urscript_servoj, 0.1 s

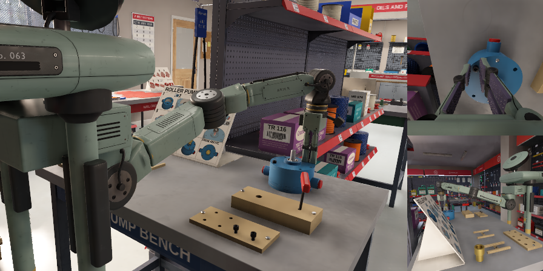R joints -1 111 94 44 -107 -102 -137, 841 -246 99, 0 0 -100, -100 -6 0, 18. Torso joints 595. Base. Camera -161 -561 399, 78 58 -24, 61 -79 3
servoj([-0.0183, 1.9318, 1.6406, 0.7612, -1.8694, -1.7832, -2.3934])
rq_move(216)
set_torso([0.595])
set_base([0.000, 0.000, 0.0000])

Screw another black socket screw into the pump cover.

servoj([-0.0189, 1.9387, 1.6632, 0.7648, -1.8905, -1.7732, -2.7414])
set_torso([0.597])
